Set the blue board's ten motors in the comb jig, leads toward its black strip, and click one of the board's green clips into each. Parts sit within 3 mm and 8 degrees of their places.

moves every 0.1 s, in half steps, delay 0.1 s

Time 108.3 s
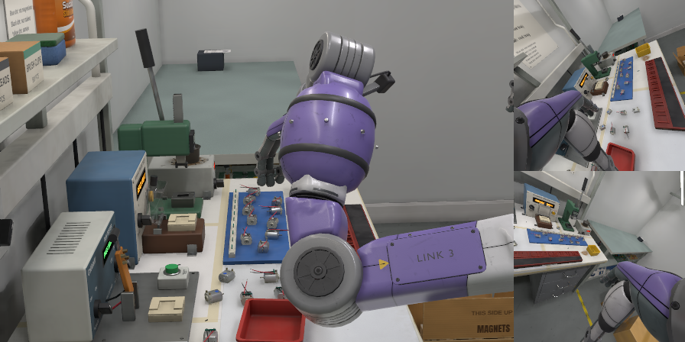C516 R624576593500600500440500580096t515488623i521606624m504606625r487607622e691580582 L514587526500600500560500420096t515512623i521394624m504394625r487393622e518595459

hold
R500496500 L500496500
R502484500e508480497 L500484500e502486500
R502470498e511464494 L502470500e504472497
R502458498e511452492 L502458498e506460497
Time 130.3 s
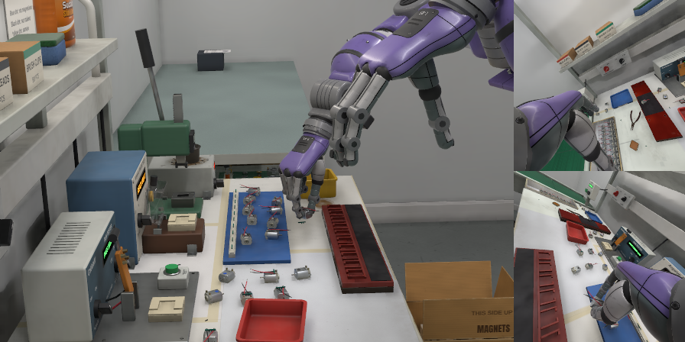C516 R522622599503600499437501422007t515534624i516565625m506545563r490542556e584539662 L534550441500600500595500532096t515512623i521394624m504394625r487393622e600559429

R551502515497434496500e515500505
R557504514497428496500e507510503
R561506514497422496500
R549506512499438496500
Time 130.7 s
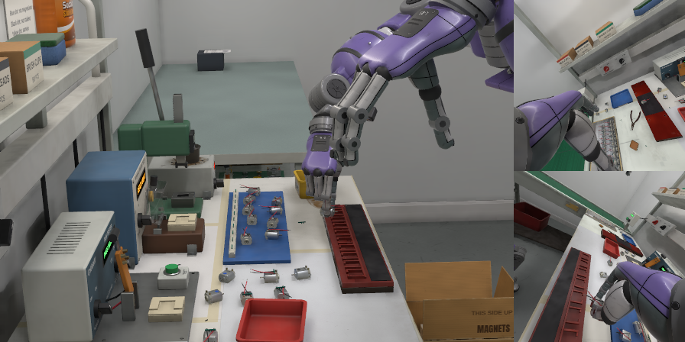C516 R533622602504600500482501402007t515534624i516565625m506545563r490542556e587540662 L534550441500600500595500532096t515512623i521394624m504394625r487393622e600559429

R534508510499458496500
R515516505499480496500
R507524503
R502522500502498498500
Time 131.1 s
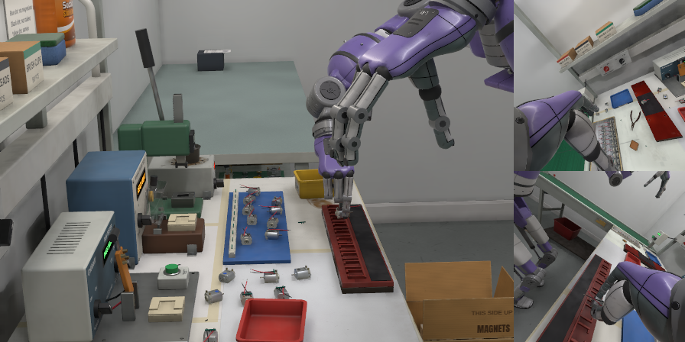C516 R538624603506600500502500400007t515534624i516565625m506545563r490542556e585540662 L534550441500600500595500532096t515512623i521394624m504394625r487393622e600559429

R500512500
hold
R500502500
hold
hold
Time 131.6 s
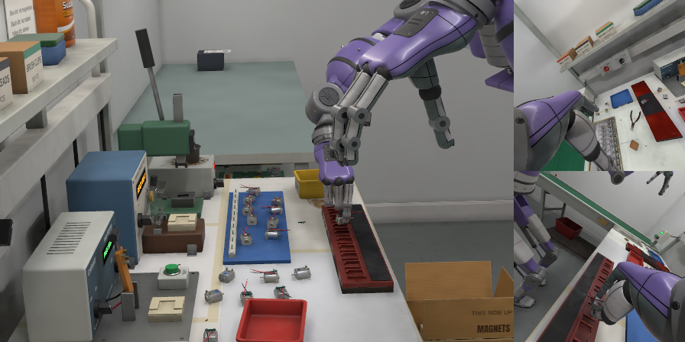C516 R538627603506600501502501400007t515534624i516565625m506545563r490542556e584541661 L534550441500600500595500532096t515512623i521394624m504394625r487393622e600559429

hold
R502512502
R503522506498502498500
R503524504t502510497m500500499r500501499
R500518502
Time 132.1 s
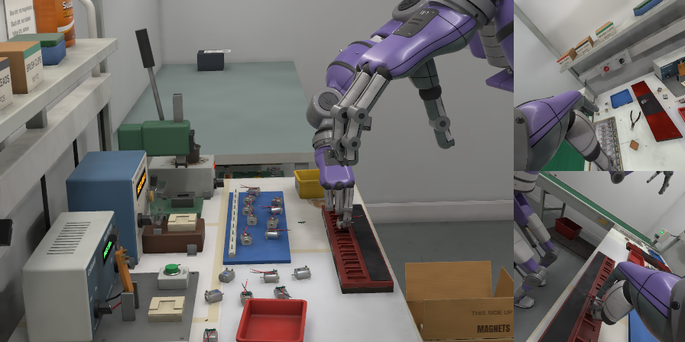C516 R538630604507600500501500400007t515534624i516565625m506545563r490543556e582542661 L533550441500600500595500532096t515512623i521394624m504394625r487393622e600559429

R500514500
R500510500
R498506500
R496502501
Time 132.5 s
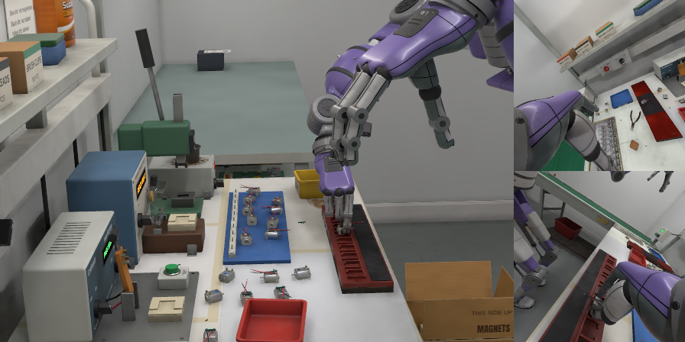C516 R538632604507600500501500400007t516534624i516565625m506545563r490543555e581542661 L534550441500600500595500532096t515512623i521394624m504394625r487393622e600559429

R496502501
R498504500
hold
hold
